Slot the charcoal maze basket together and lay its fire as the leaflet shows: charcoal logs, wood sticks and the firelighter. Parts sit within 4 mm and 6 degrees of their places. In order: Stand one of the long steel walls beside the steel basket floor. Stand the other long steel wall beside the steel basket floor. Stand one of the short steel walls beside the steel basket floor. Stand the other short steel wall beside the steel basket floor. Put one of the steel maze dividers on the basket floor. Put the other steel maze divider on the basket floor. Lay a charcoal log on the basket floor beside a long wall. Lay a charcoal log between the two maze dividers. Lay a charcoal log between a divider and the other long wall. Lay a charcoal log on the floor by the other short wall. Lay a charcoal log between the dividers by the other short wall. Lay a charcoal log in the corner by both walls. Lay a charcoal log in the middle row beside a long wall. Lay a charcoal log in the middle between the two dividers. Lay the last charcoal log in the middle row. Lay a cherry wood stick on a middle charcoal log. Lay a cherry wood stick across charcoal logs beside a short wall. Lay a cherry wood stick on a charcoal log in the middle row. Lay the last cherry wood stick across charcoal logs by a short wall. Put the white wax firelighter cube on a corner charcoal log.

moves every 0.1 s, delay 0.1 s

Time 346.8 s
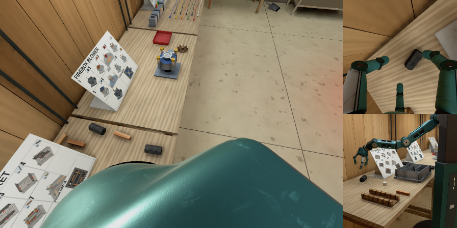C559 R336659172463593493591537518095t500463652i556532652m443533652e433612208

R500505500e501506501
R501513500e501514500
R501521500e501520500
R500525500e500522500
R499527500e500522500
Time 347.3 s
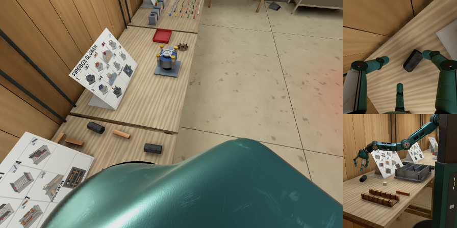C559 R337660172463593493591537518095t500463652i556532652m443533652e433612208

R500525500e500523500
R500522501e500523500
R500517500e500523501
R500509500
hold
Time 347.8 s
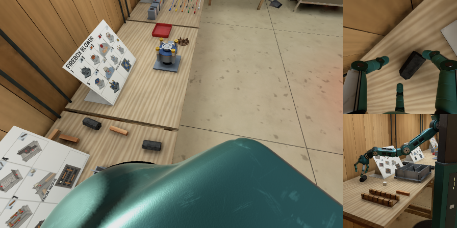C559 R337659172463593493591537518095t500463652i556532652m443533652e433612208

hold
hold
hold
R500502500
R500504500
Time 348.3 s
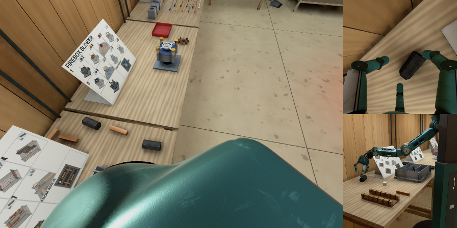C559 R336660172463593493591537518095t500463652i556532652m443533652e433612208

R500507499500499500500
R501510499
R500512499
R500513500
R500510500
